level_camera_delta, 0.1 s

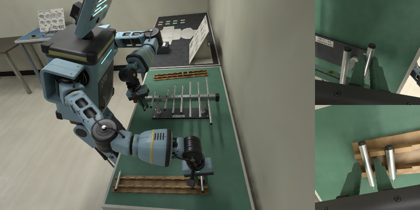R 86 775 461, 17 98 0, -98 17 9, 24. L -154 687 879, 26 96 -4, -96 27 12, 10. Base. Camera 808, -8 61 79, 99 12 0

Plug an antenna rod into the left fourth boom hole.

R501506500500500500476 L501509503500500500490 B500500500
